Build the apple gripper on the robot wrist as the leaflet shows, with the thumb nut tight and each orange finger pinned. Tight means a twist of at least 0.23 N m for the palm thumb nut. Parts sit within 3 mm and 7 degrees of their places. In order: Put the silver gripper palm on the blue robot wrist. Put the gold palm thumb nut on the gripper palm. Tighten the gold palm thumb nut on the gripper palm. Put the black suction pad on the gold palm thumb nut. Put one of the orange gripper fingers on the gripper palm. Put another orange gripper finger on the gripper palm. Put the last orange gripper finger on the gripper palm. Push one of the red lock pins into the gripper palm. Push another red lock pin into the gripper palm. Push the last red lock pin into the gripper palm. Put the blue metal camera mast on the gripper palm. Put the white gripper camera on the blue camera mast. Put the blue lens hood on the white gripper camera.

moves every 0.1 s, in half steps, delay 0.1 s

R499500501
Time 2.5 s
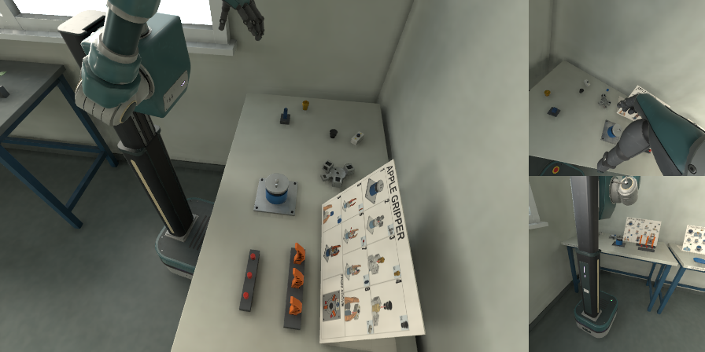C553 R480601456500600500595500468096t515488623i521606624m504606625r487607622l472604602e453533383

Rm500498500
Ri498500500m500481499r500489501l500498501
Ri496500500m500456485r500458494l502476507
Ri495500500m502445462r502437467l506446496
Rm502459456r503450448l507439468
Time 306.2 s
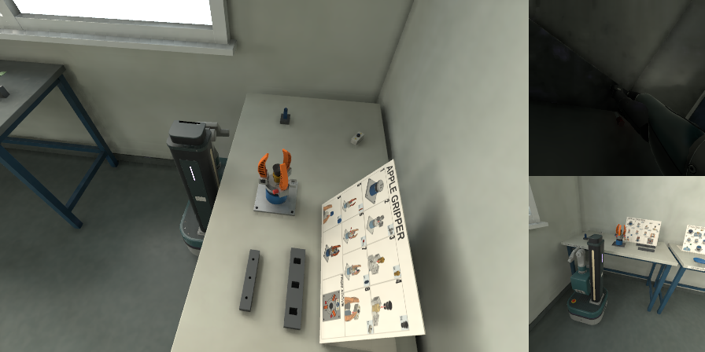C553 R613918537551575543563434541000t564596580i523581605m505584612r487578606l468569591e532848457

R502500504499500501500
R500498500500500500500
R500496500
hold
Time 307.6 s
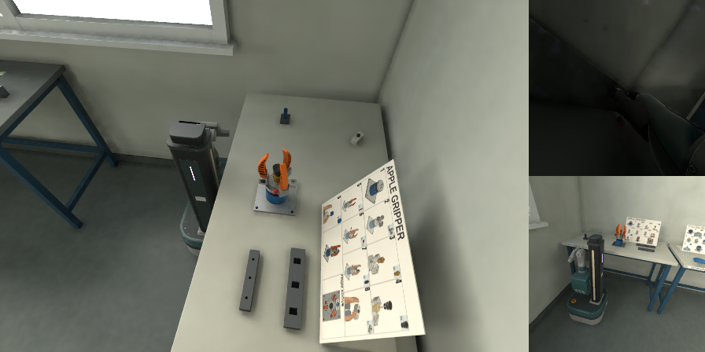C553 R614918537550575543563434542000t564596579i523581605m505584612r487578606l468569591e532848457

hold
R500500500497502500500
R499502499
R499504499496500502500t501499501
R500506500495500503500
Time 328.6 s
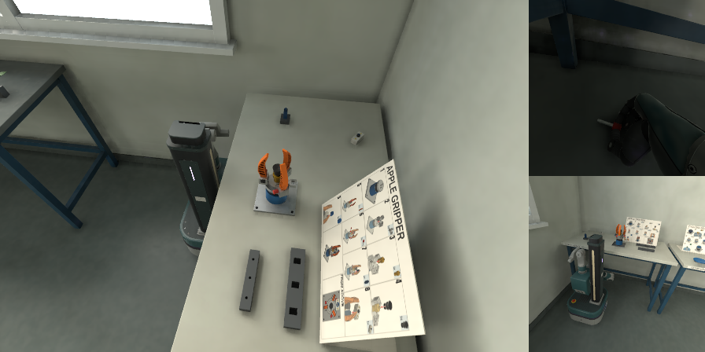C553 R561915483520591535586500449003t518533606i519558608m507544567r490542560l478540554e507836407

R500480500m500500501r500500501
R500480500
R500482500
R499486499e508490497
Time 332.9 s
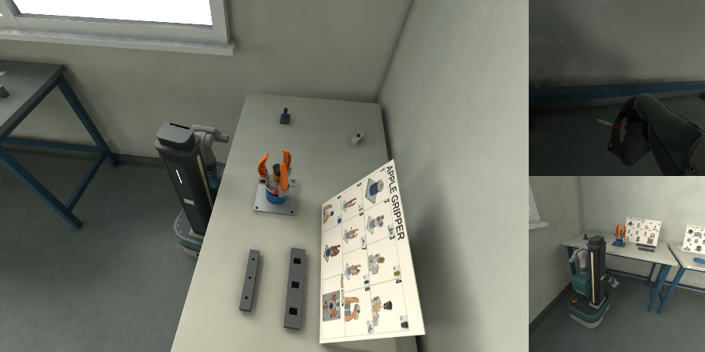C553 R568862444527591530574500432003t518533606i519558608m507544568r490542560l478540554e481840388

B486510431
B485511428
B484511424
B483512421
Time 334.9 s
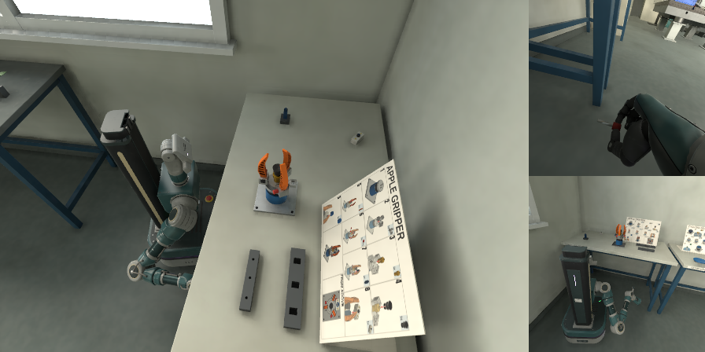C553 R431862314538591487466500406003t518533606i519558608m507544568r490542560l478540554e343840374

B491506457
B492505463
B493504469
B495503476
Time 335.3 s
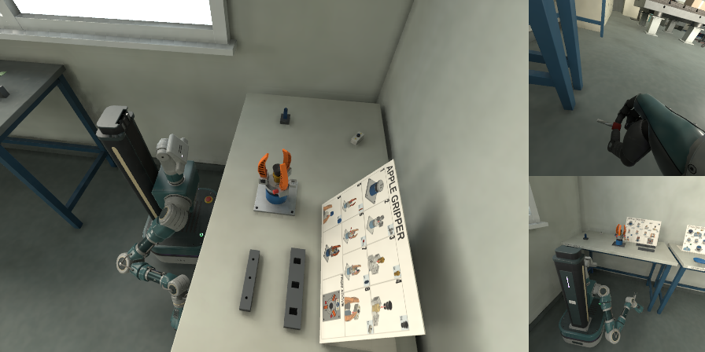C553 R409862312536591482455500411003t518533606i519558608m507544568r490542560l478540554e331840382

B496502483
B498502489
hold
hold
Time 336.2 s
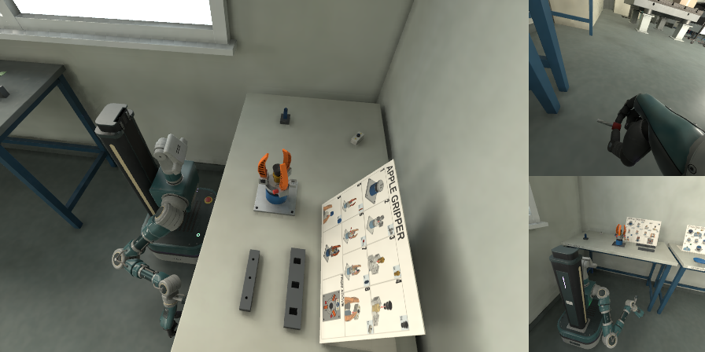C553 R402862312535591480451500413003t518533606i519558608m507544568r490542560l478540554e327840384

R500486500e500486500
R501480501e500480500
R501474501e500474500
R500466500e500466500
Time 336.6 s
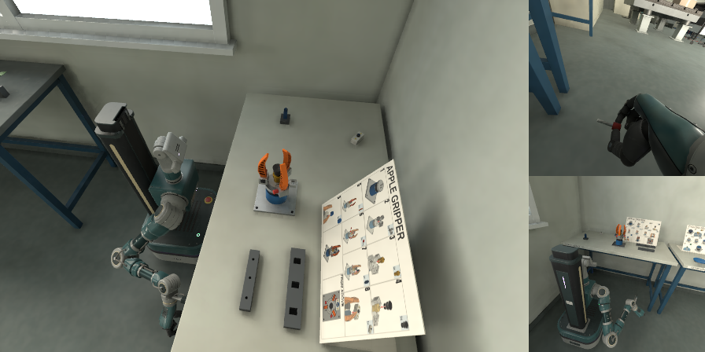C553 R402859312535591480451500413003t518533606i519558608m507544568r490542560l478540554e327838384

R500460500e500462500
R500456500e500460500
R501450501e501458499
R501448501e501456496
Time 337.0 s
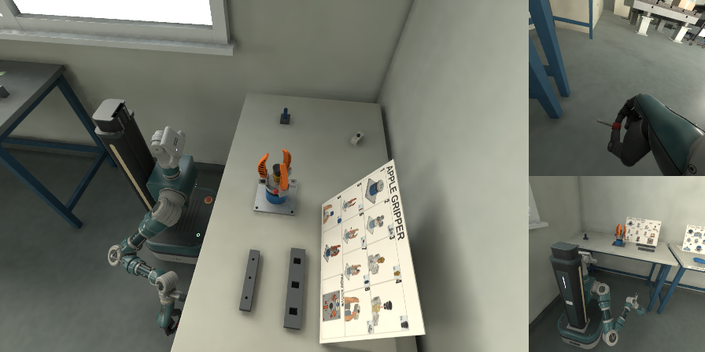C553 R402850312535591480451500413003t518533606i519558608m507544568r490542560l478540554e327830384

R500454500e501458499
R500458500e500458500
R500456500e500458500
R501456501e500458500
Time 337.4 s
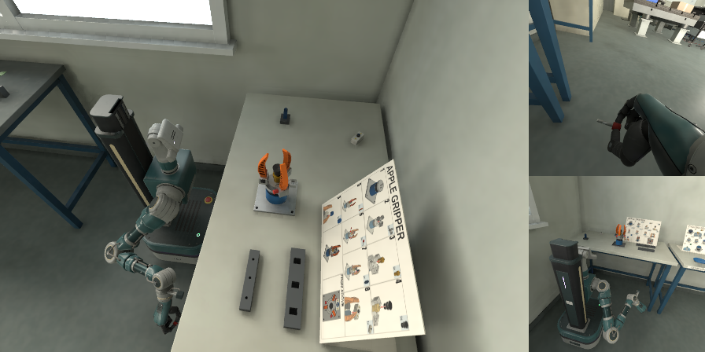C553 R402838311535591480451500413003t518533606i519558608m507544568r490542560l478540554e327818384

R501458501e500458500
R500458500e500458500
R499458501e499458501
R499458501e500458500
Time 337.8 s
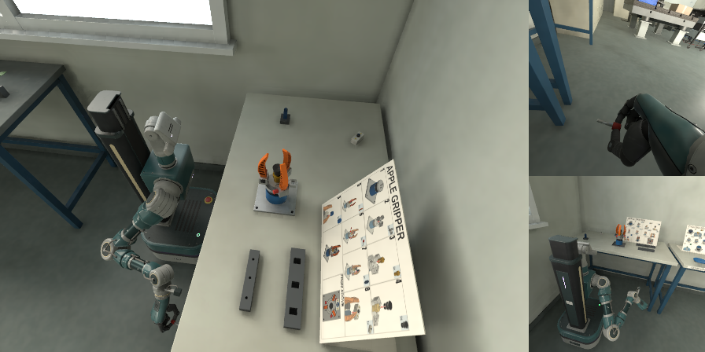C553 R402829312535591480451500413003t518533606i519558608m507544568r490542560l478540554e327809384

R501460501e500460500
R501460501e500460500
R500460500e501460501
R500456500e500460500
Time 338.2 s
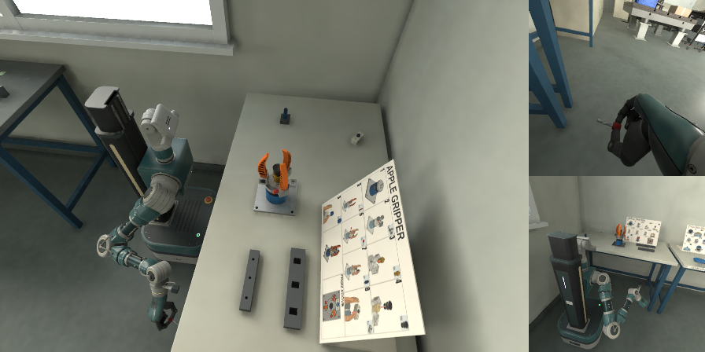C553 R401820312535591480451500413003t518533606i519558608m507544568r490542560l478540554e327800384

R501458501e501460499
R501460501e500460500
R500460500e500460500
R500460500e500460500
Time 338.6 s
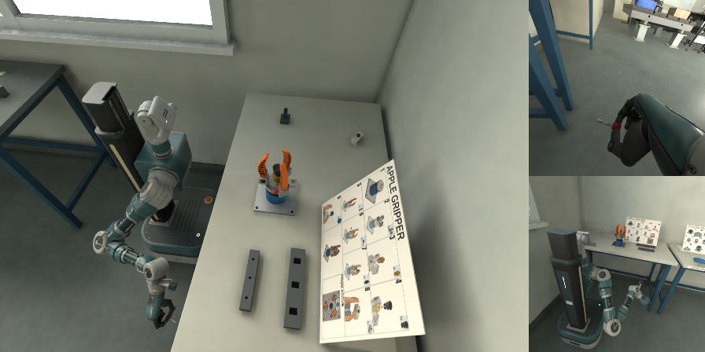C553 R402812312535591480451500413003t518533606i519558608m507544568r490542560l478540554e327793384

R501460501e500460500
R501460501e500460500
R501460501e500460500
R500460500e500460500
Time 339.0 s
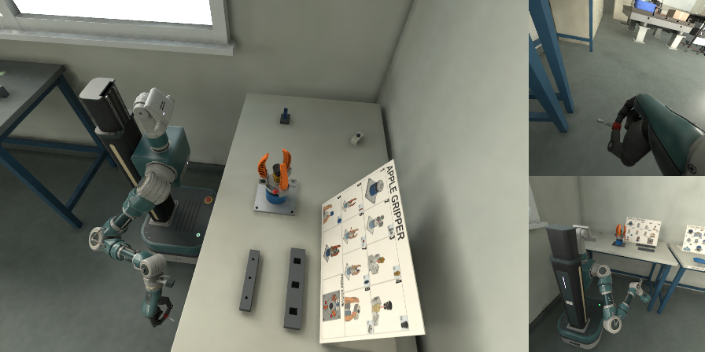C553 R402803312535591480451500413003t518533606i519558608m507544568r490542560l478540554e327782384

R500458500e500460500
R501458501e500460500
R501456501e500460500
R501460501e500460500
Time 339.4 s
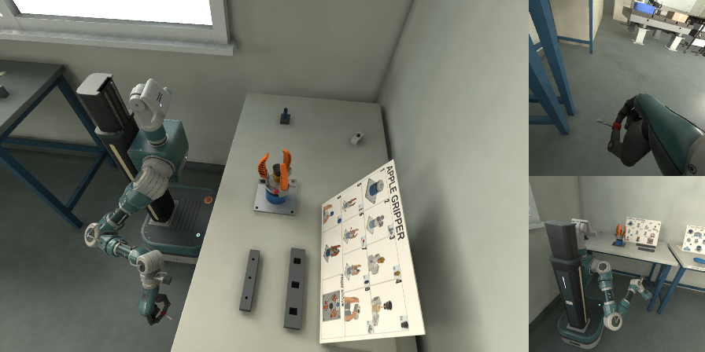C553 R402794312535591480451500413003t518533606i519558608m507544568r490542560l478540554e327773384

R501460501e500460500
R501458501e500460500
R500458500e500460500
R500460500e500460500
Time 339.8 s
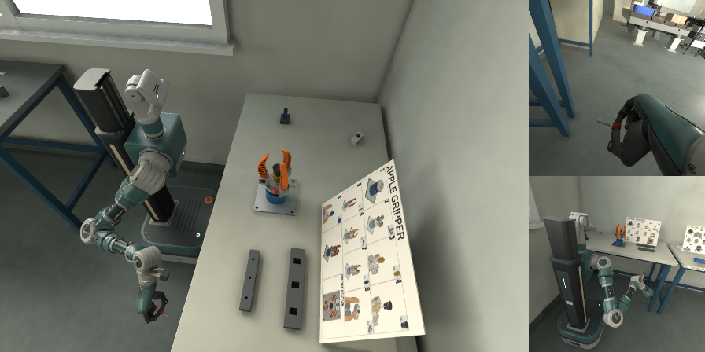C553 R402785312535591480451500413003t518533606i519558608m507544568r490542560l478540554e327764384

R501458501e500460500
R501458501e500458500
R501458501e500458500
R500458503e500458500
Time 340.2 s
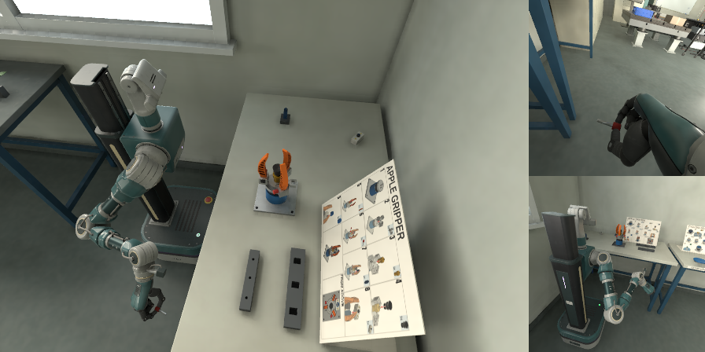C553 R402776311535591480451500413003t518533606i519558608m507544568r490542560l478540554e327755384

R501458501e500460500
R500458500e500460500
R501462501e500460500
R501466501e500460503
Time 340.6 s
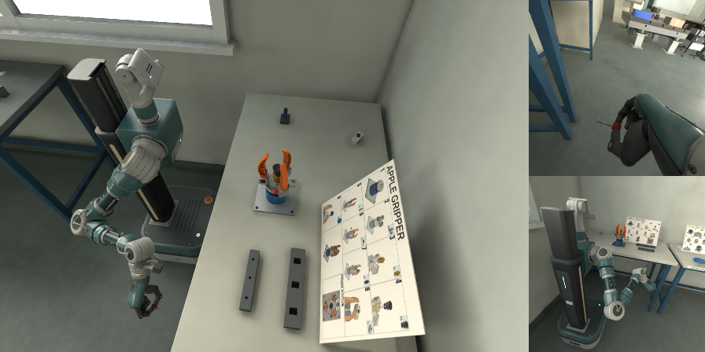C553 R401768311535591480451500413003t518533606i519558608m507544568r490542560l478540554e327749384

R501472501e499462504
R501478501e500472503
R501484501e500486500
Re501494499
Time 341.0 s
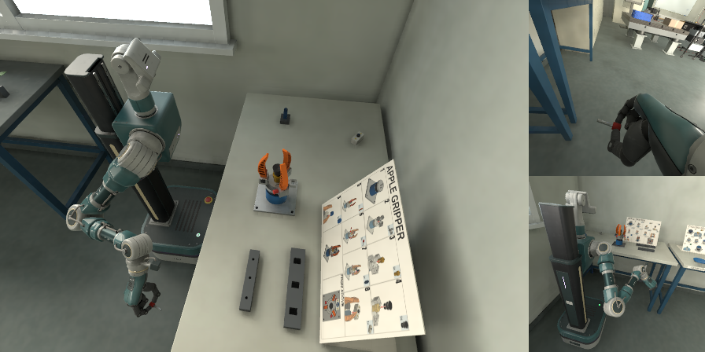C553 R402763312535591480451500413003t518533606i519558608m507544568r490542560l478540554e327740385

hold
hold
hold
R500494500
R500490500e499492499
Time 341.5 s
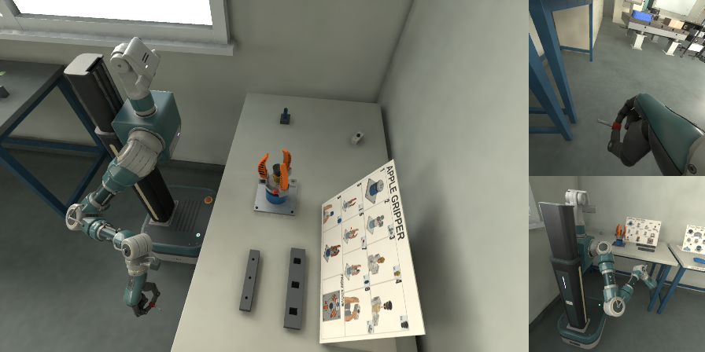C553 R402762311535591480451500413003t518533606i519558608m507544568r490542560l478540554e327740384

R501482501e500482500
R501474501e500474500
R501466501e500468500
R500460503e500462500
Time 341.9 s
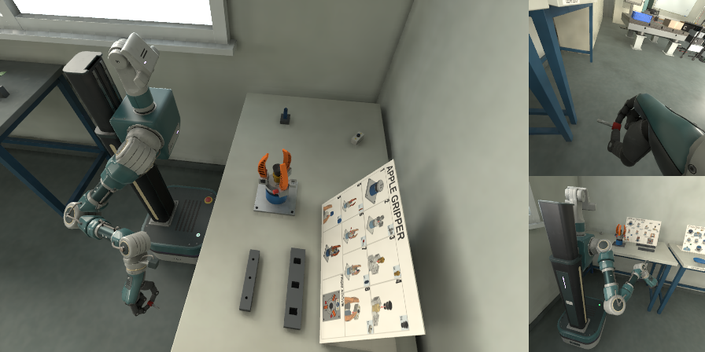C553 R401757311535591480451500413003t518533606i519558608m507544568r490542560l478540554e327735384

R501452501e500458497
R501446501e501456493
R501450501e501458496
R501456501e501460499
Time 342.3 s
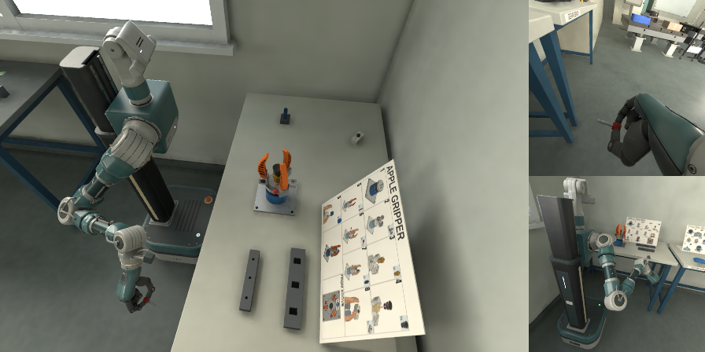C553 R402746312535591480451500413003t518533606i519558608m507544568r490542560l478540554e327726384

R501458501e500460500
R501458501e500458500
R501458501e500456500
R501456501e500456500
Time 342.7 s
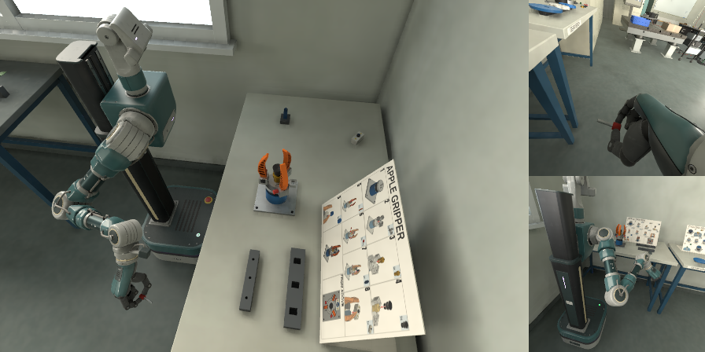C553 R402738311535591480451500413003t518533606i519558608m507544568r490542560l478540554e327719384

R500456503e500456500
R500458503e500458500
R501456501e501458499
R501454501e500456497
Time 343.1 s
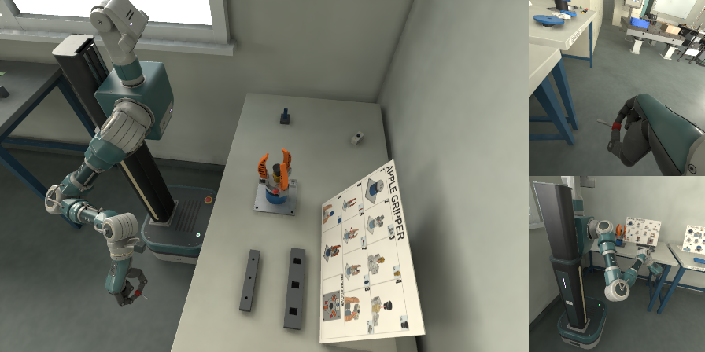C553 R401727312535591480451500413003t518533606i519558608m507544568r490542560l478540554e327707384

R501456501e501458499
R501460501e500460500
R501462501e500460500
R501460501e501460499
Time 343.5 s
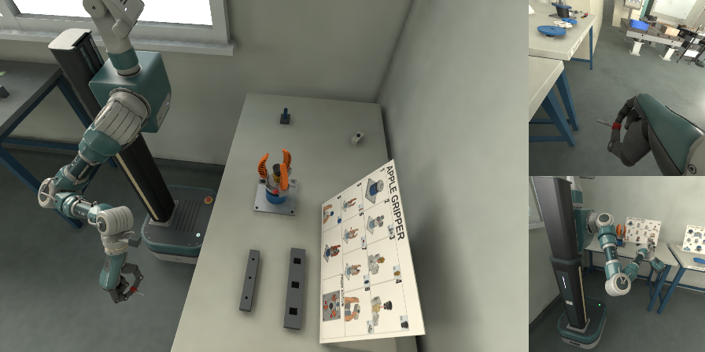C553 R401719312535591480451500413003t518533606i519558608m507544568r490542560l478540554e327700384

R501458501e500460500
R501458501e501458499
R501458501e500458500
R501458501e500458500
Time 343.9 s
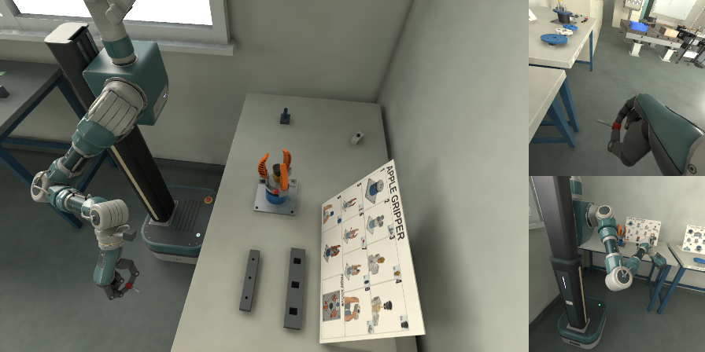C553 R401709311535591480451500413003t518533606i519558608m507544568r490542560l478540554e327689384

R501456501e501458499
R501458501e501458499
R501458501e500458500
R501456501e500458500
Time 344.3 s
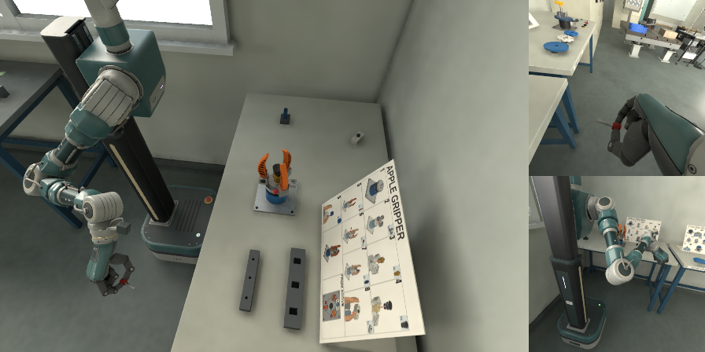C553 R401700311535591480451500413003t518533606i519558608m507544568r490542560l478540554e327680384

R501454501e500456497
R503456503e500458497
R502460504e500460500
R501466501e500460503
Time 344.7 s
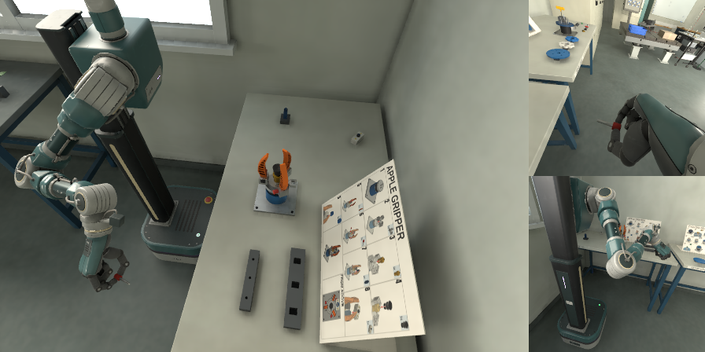C553 R401691312535591480451500413003t518533606i519558608m507544568r490542560l478540554e327671384

R501474501e499464504
R501482501e500476503
Re500490500
hold
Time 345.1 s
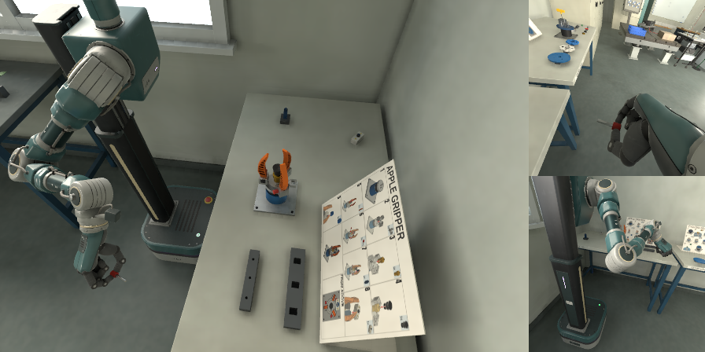C553 R401687311535591480451500413003t518533606i519558608m507544568r490542560l478540554e327665385

hold
hold
hold
B504497500
B513488500
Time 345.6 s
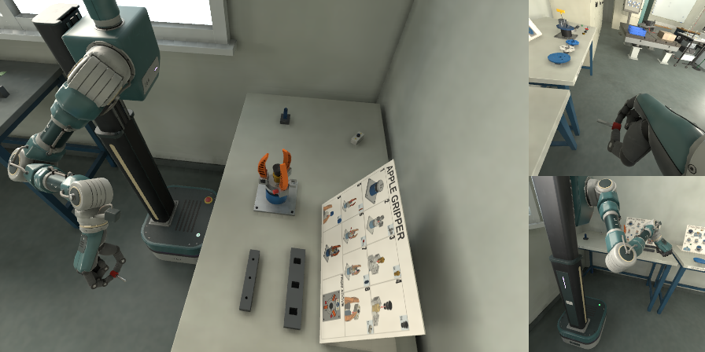C553 R402687311535591480451500413003t518533606i519558608m507544568r490542560l478540554e328665384

B524477500
B534469500
B539464500
R503498503 B539464500
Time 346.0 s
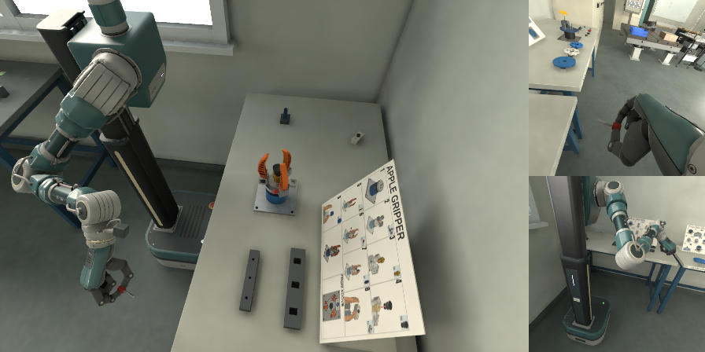C553 R414688297535591480451500413003t518533606i519558608m507544568r490542560l478540554e340665370

B533469500
B524479499
B512490499
hold
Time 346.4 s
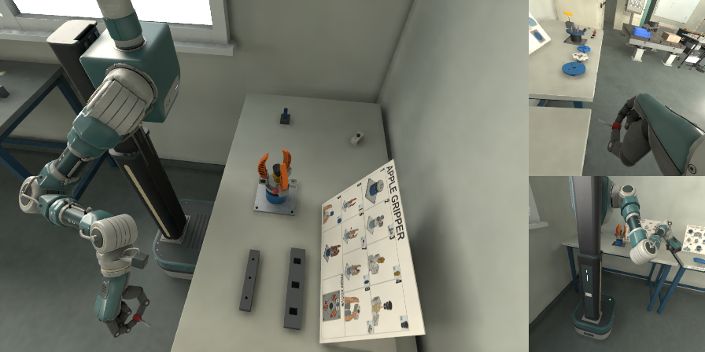C553 R424687285535592480450500413003t518533606i519558608m507544568r490542560l478540554e349665359

hold
hold
hold
hold
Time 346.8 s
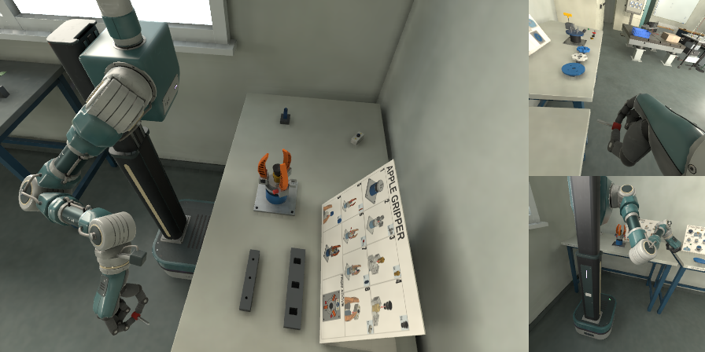C553 R422687287535591480450500413003t518533606i519558608m507544568r490542560l478540554e348665360

hold
hold
hold
hold
Re506508503
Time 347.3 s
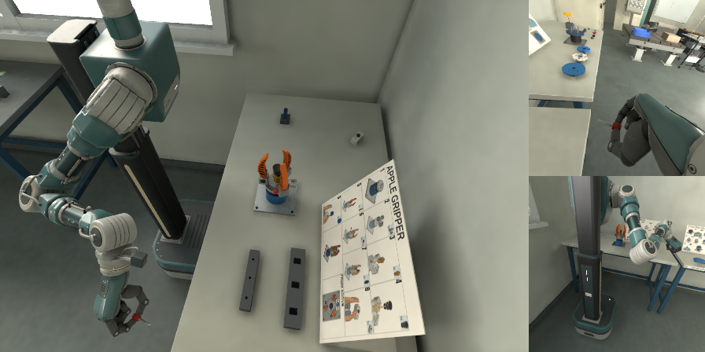C553 R423687286535591480450500413003t518533606i519558608m507544568r490542560l478540554e349665360

Re524532516
Re540552527
Re550560531
Re556558531
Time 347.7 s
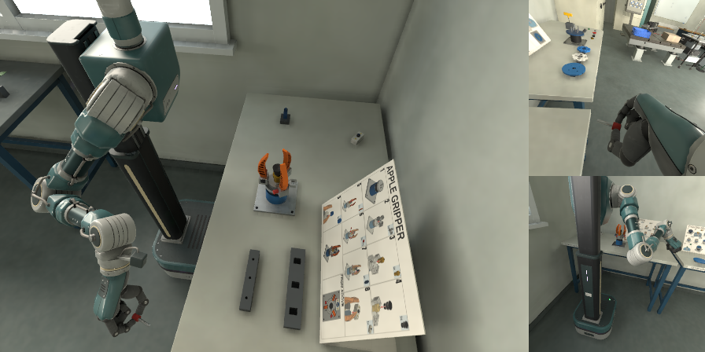C553 R423687286535591480450500413003t518533606i519558608m507544568r490542560l478540554e353671363

Re558554531
Re560548526
Re539530516
hold
